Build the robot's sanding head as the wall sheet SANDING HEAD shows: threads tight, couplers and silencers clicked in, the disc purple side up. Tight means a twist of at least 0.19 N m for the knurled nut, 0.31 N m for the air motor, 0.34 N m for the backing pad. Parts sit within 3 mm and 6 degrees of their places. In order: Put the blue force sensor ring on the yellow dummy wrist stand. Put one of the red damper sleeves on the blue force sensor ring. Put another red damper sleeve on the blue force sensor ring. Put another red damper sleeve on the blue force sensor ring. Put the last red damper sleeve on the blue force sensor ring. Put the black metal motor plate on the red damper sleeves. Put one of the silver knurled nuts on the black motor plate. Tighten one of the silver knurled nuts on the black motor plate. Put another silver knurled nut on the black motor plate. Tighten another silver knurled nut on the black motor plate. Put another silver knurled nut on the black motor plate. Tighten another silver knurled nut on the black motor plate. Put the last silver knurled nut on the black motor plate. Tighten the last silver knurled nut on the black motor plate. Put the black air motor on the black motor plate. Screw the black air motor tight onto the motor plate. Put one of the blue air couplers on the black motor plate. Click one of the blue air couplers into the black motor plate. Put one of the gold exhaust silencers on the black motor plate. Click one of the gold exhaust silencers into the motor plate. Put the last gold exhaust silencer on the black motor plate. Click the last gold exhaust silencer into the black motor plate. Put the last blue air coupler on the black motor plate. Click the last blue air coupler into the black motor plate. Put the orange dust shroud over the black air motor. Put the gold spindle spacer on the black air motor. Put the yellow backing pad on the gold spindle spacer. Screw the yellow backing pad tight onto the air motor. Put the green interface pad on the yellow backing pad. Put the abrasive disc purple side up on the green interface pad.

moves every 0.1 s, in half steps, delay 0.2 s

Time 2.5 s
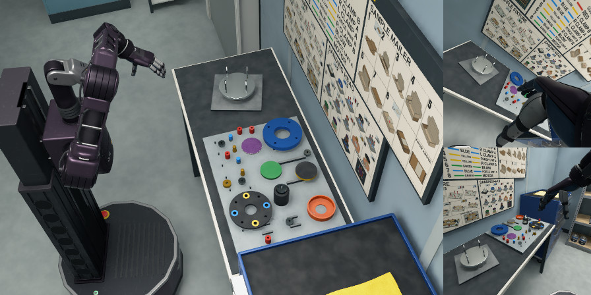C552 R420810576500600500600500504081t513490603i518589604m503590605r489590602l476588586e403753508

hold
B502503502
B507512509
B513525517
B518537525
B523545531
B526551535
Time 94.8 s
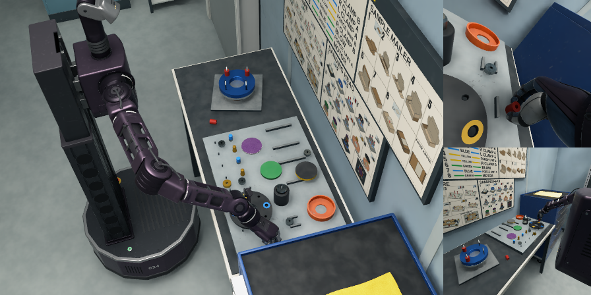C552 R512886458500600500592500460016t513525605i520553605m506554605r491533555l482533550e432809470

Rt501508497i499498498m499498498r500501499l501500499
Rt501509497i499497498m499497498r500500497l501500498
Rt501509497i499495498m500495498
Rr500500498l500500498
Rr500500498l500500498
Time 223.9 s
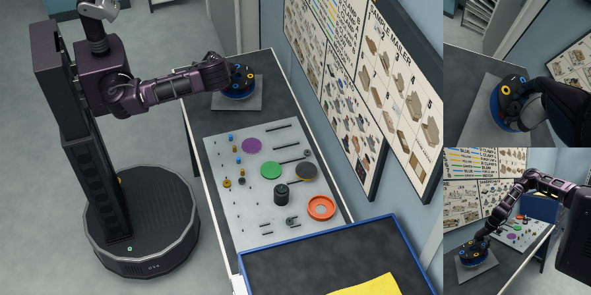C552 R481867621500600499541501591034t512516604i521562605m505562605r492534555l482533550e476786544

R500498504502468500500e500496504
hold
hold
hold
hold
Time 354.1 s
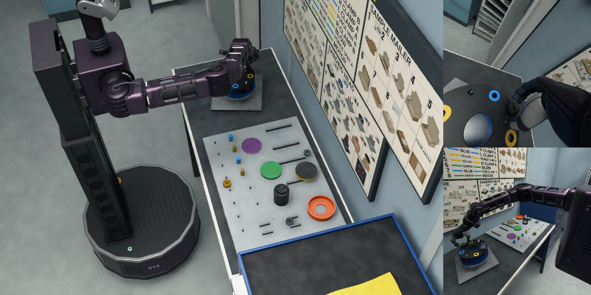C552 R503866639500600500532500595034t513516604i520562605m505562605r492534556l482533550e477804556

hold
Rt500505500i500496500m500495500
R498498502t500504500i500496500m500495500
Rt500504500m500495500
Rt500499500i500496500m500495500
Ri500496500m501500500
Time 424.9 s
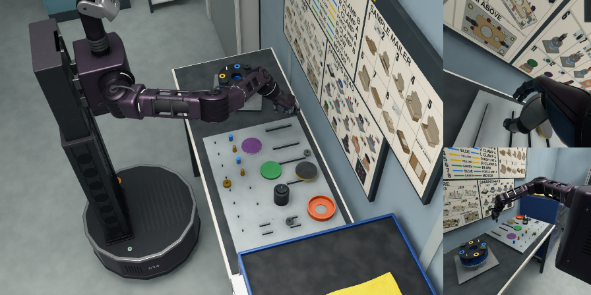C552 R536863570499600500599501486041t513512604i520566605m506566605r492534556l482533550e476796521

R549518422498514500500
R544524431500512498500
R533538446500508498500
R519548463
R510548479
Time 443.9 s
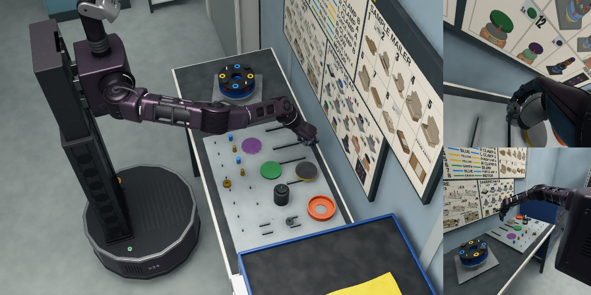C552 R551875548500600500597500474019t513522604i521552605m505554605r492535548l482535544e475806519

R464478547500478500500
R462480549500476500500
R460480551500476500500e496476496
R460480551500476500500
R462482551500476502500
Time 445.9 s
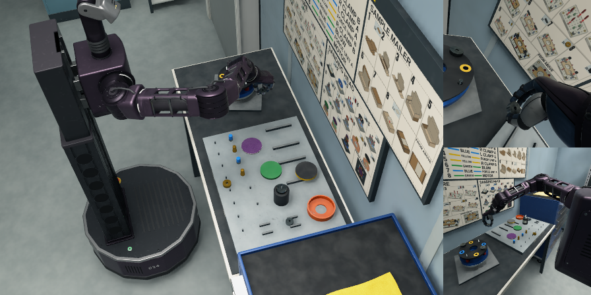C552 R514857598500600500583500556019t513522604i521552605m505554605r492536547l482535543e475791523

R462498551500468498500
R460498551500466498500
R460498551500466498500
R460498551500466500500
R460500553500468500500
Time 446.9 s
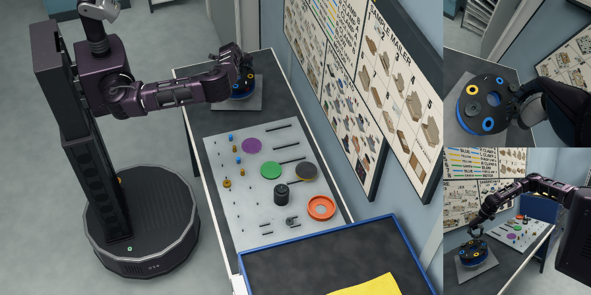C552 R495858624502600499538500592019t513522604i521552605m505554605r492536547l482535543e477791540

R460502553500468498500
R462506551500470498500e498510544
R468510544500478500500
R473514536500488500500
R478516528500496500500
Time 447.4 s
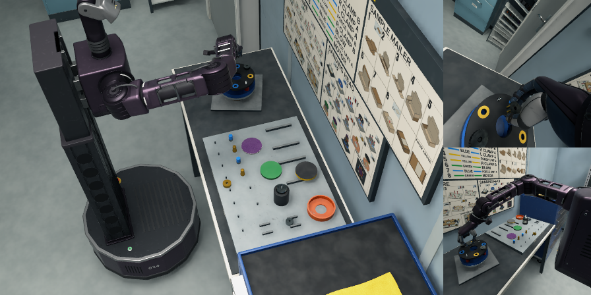C552 R487858636503600499515500599019t513522604i521552605m505554605r492536547l482535543e477793548

R484516521
R489512513
R493506509
R496502506
hold
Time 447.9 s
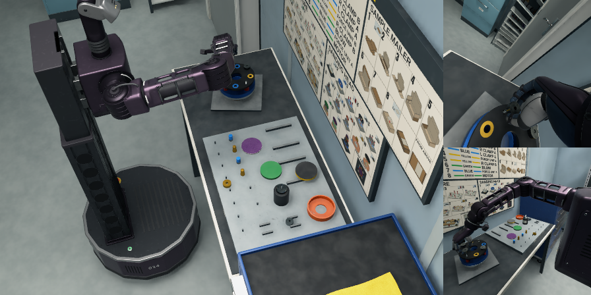C552 R483862641503600499511500599019t513522604i521552605m505554605r492536547l482535543e477796556

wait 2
R498500500
R498500498
R496502498502500500500
R496502498
R498504500502500502500
Rt502509498i498494498m500496498
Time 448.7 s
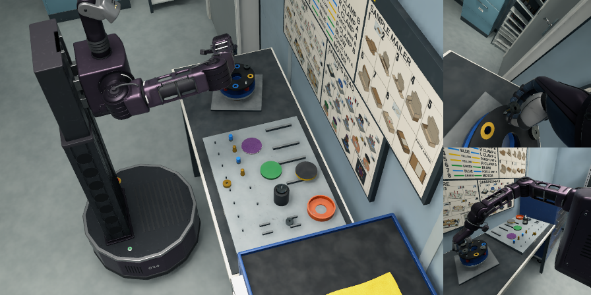C552 R483863641503600500511499599019t513522604i521552605m505554605r492536547l482535543e477796555

R498502500500500500500
hold
hold
hold
R498500502498500502500
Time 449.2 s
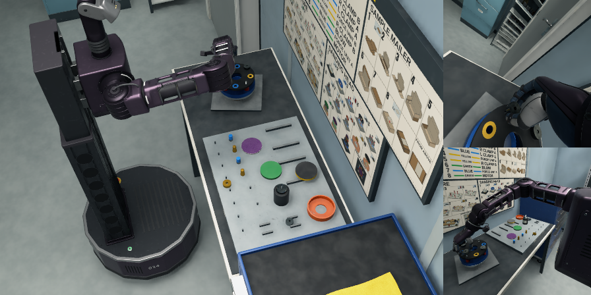C552 R483864641502600501511499599019t514522604i520552605m505553604r492536547l482535543e477797555

R498500504498500504500
R498500504498500504500
R500502502
hold
R498504500
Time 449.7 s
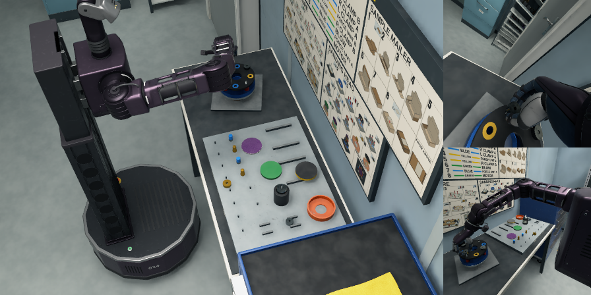C552 R483864641500600499511501599019t514522604i520552605m505553604r492536547l482535543e477798555

Rt500509498m500497499
R498504500
hold
hold
hold
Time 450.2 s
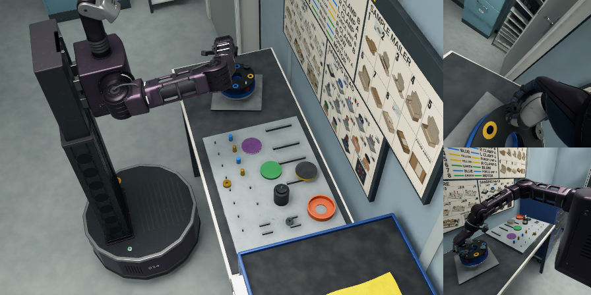C552 R483865641500600499511501599019t513522604i520552605m505553604r492536547l482535543e477799556

hold
R496500502
R496502502
R498504500
R498506500
R498506500
R498504502
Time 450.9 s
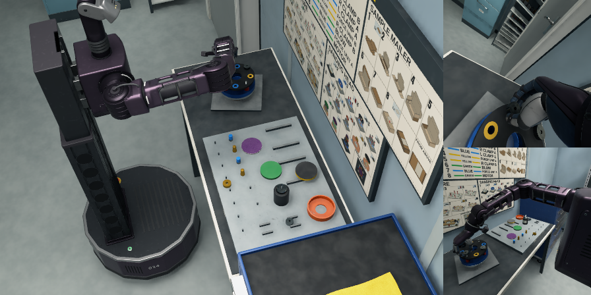C552 R483866641500600499511501599019t513522604i520552605m505553604r492536547l482535543e477799556

R498502502
Rt499510498l500501499
hold
Ri500495499
Rt500508498i500496499m500498499
Rl501499501
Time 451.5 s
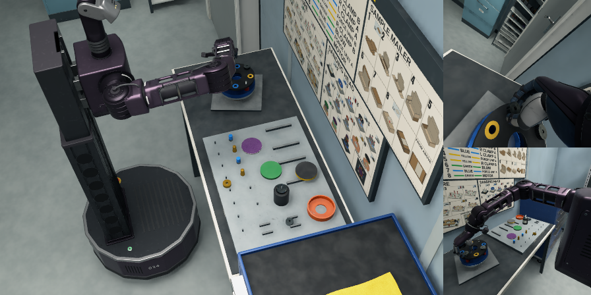C552 R483867641500600499511501599019t512522604i520552605m505553605r492536547l481535543e477800556

Rr500500501
hold
R498500500500506500500t501511497i499494498m500496499
R498500500500516500500t501512497r500500499
R498500500500526500500m500495499l500501499
R498500500500532500500
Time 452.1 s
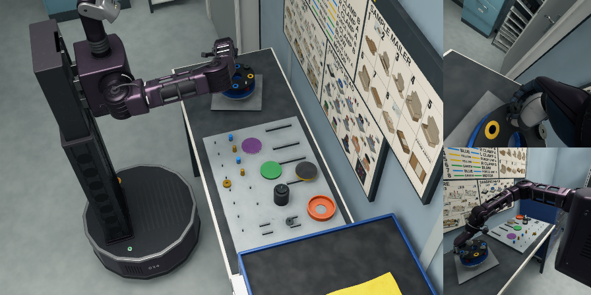C552 R483867641499600499514501599018t512522604i521552605m505554605r492536548l482534544e477799556

R500502500500544500500
R500502500500558500500
R500500500500570500500t503512497i498493498m499494498r499501500
R500500500500576498500t503514497i498492498
R500500500500576498500t503515496i498491497m500493497
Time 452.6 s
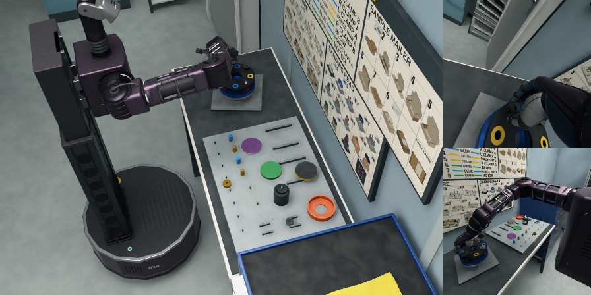C552 R483867641499600500550501587018t512522604i521552605m506554605r492536547l482535543e476797559

R500500500500574500500t502516496m500493497
R500502500500574500500
R500502500500574500500
R498500500498574500500
R498500498498574500500e468484566
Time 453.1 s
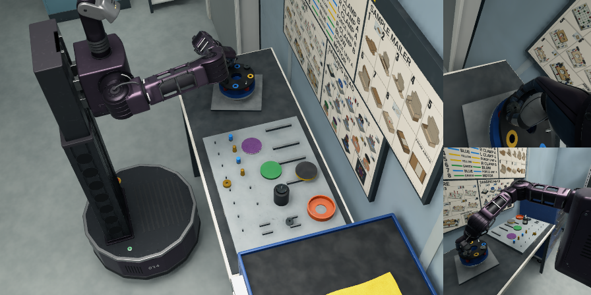C552 R483867641499600501590500543018t513522604i521552605m505553605r491536547l482535543e474799567

R498500498498574500500e456456575
R498500498500574498500e445450578
R498500498500568498500e446464568
R500500498500552500500e456478551
R500500498500532500500e471490532
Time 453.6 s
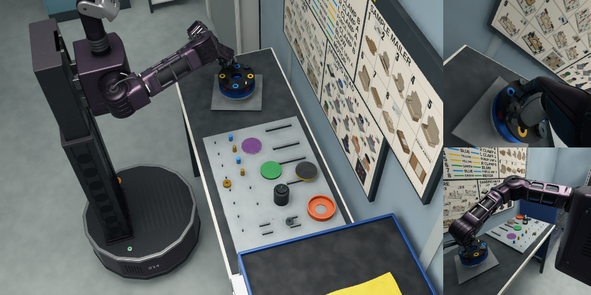C552 R483867640500600501596500474017t513522604i521552605m505553604r491536547l482535543e462792587

R498500498500516500500e487496515
hold
hold
hold
Rt502513497i498493498m500496499
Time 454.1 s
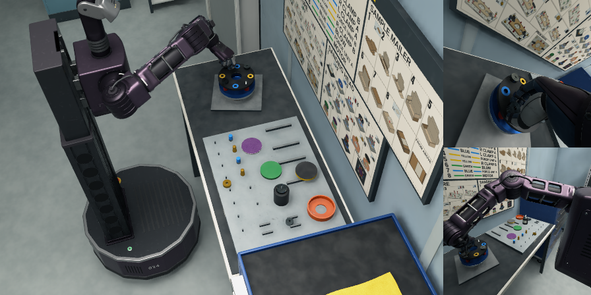C552 R483867640500600501589500454018t513522605i521552605m505553604r491536547l482535543e459791591

Rt501504499i499498499m500499499
Rt500499500i500501500m500501500
Rt500497500i500503500m500503500
Rt500495500i500505500m500505500
Rt500493500i500510500m500508501r500498502l500499503
Rt500496500i500508500r500499503
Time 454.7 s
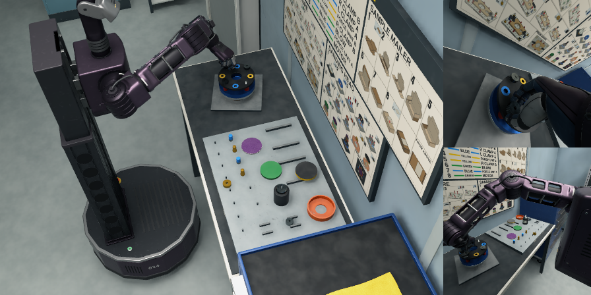C552 R483867640500600500589500454023t513520605i521555605m505555605r491536547l482535543e459791591

Rt500499500i499504500r500498505l501498505
Rr500499503l500500503
Rr500500502l500500501
R500498500500496500500r500500502l500500501
R500500500500482500500e513502485
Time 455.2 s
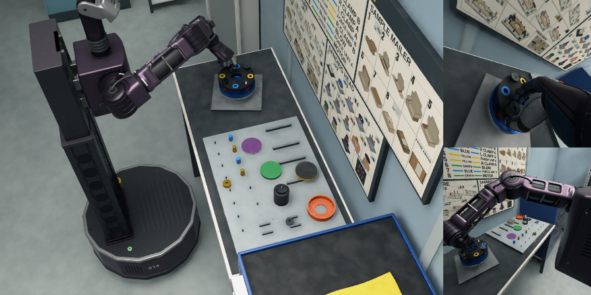C552 R483867640500600501589500454035t513515605i520563605m505562606r491534552l482534548e459791591

R498500500500462500500r500500502l500500501e527506468
R496500500500438500500l500500501e545516445
R498500502500420500500r500500501e554528426
R498500502500410500500l501499501e557542414
R498500502502408500500e549540416
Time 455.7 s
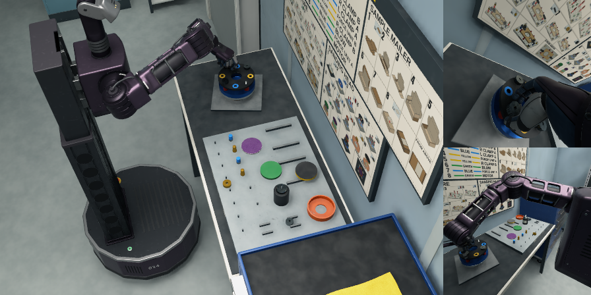C552 R483867640500600500599500485034t513515605i520563605m505562606r491534555l482534549e467794581

R498498502502410500500r500500501e539520419
R498500502500408500500
R496500500500408500500
R496502500500408500500
R496500500500412502500
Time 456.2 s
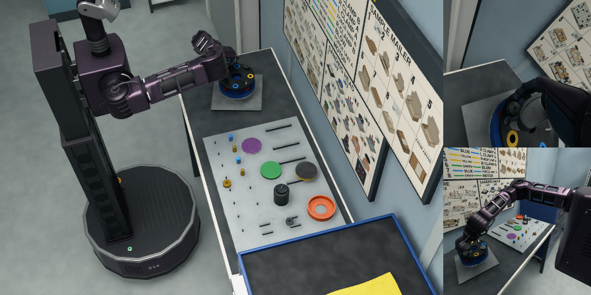C552 R483867641500600499579500561034t513515605i520563605m505562606r491534556l483533550e475798563

R498500500500416502500
R500498502502428502500
R502496502504444500500
R500498502502466500500
hold
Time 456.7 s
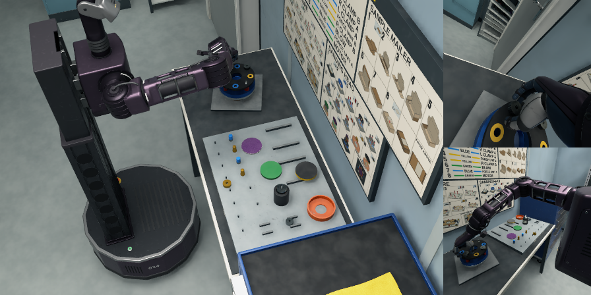C552 R483867641500600499525501597034t513516605i520563605m505562606r491534556l483533550e476796557

hold
R498500502500500500500
hold
hold
Rt500506500i500495500m500494500
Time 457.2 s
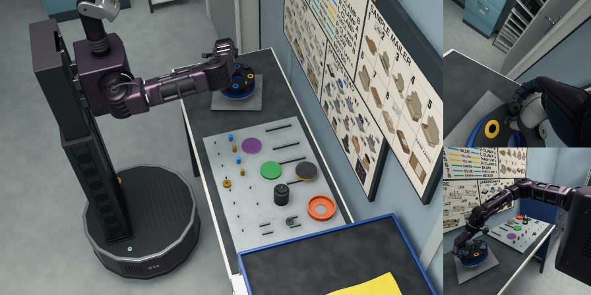C552 R483867641500600500510500599034t513516605i520563605m505562606r491534556l483533550e477798556

hold
Rt500505500i500495500m500494500
Rt500505500i500495500m500494500
Rt499500500i500495500m500494500
Rt500499500i500495500m500494500
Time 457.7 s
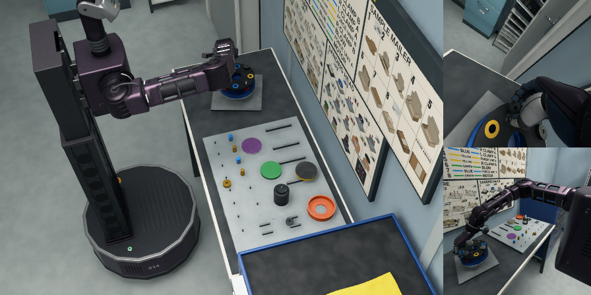C552 R483867641500600500510500599022t513521605i520556605m505555606r491534556l483533550e477798556

R498498500500506500500i500495500m500499499
R498500500498520500500t500508498i500498499m500497498
R496500498498538500500t501514497i499496498m500493497r500500498l500500498
R496500498498558500500t501516496i499494498m500491497e498496506
R498498500500572500500t502513497m500492497r500500497l500500498e500516506
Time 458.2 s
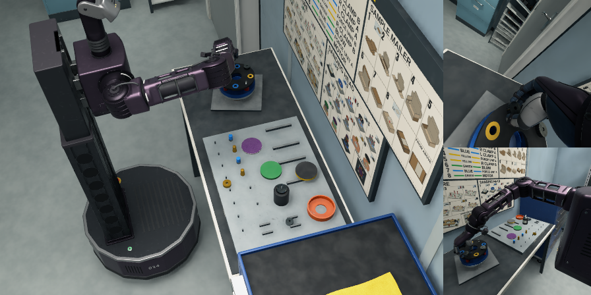C552 R483867641499600499524501597019t512522604i520553605m505553606r491534555l483533549e476795558

R500498500502578498500t503513497i499492498m500490496l500500498
R500498502502578498500t503515496i498492497m499489495r500500498
R498498502500578500500t502516495i498491497r500500498l501501498
R498498500500580500500i498492497r500500498
R498498500500580500500m500491496r500500498l500500498
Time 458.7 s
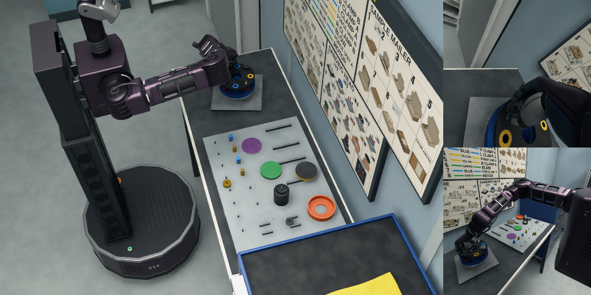C552 R483867641499600500578501562018t513522605i520553605m505552605r491534552l482533546e475798563

R498498500500580500500e482522553
R498498500498578500500t502515496i499493498m500492497r500501498l500500498e473500562
R498498500498578500500t502517495m500491496r500501498l500501499e458464575
R498498498498578498500t501515496m500492497e445446582
R498498498500574498500t501513496i499495498m500493497r500501498l500501499e444456574
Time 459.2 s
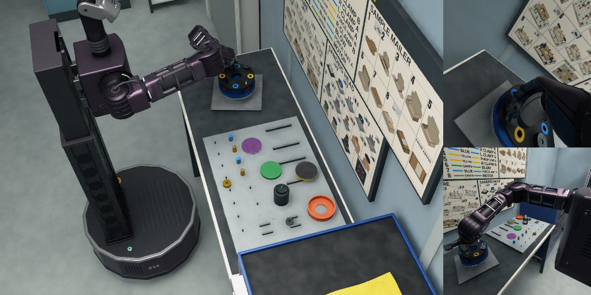C552 R483867640499600500600501498018t513522605i520553605m505552605r491535549l482534543e469797578

R500498500500560500500t501512497m500494498e451472558
R500498500500540500500r500501499e467486539
R500498500500520500500e482494519
hold
hold
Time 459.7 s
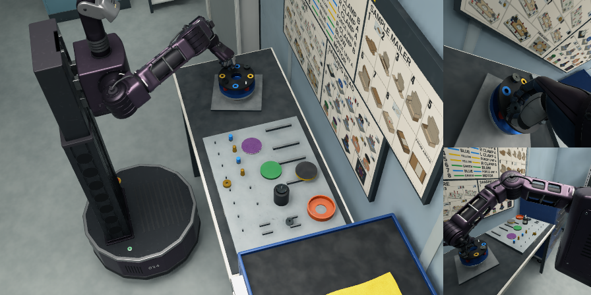C552 R483867640500600501589501454018t512522605i520553605m505552606r492536547l482535542e459791591

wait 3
Rt502508498i499497499m500496498
Rt500501500i500499500m500499500
Rt500498500i500502500m500502500
Rt500497500i500504500m500504500
R498498500t500493500i500508500m500511500r500499501l500500501
Rt501494500m500509500r500498503l500499503
Rt501498500i500505501r500499505l500498505
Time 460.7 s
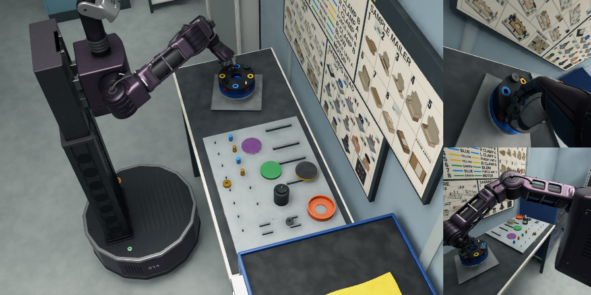C552 R483867640500600501589501454025t512518605i520556605m505556606r492536547l482535543e459791591

Rr500499504l500500503
R498500500500492500500m500500499l500500502
R498500500500476500500t500501500r500500502l500500501e516502481
R498500500500456500500r500500503l501499503e533508461
R498500500500432500500e549520438
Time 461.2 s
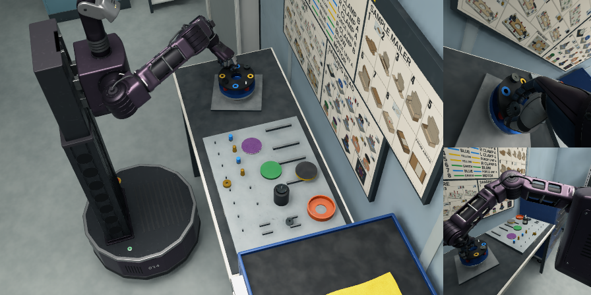C552 R483867640499600501590501456035t513515605i520562606m505563605r492534552l482534547e459791591

R498500500500416500500e557532422
R498500500500408500500r500500501e558546410
R498498502502410500500e547534416
R498500502502408500500e534514425
R498500502502408500500
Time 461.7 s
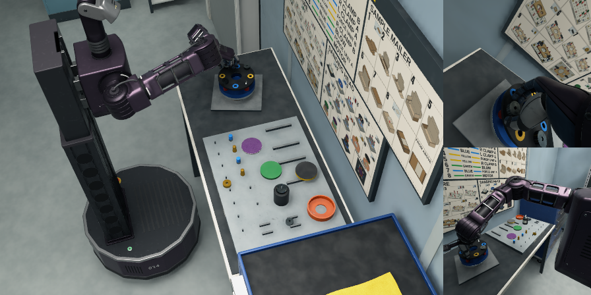C552 R483867641499600500598501522034t513516605i520562606m505563605r492534555l482533550e472798571

R496502500500408500500
R496498500500410500500
R496500500500412502500
R498500502500418502500
R500498504502434500500
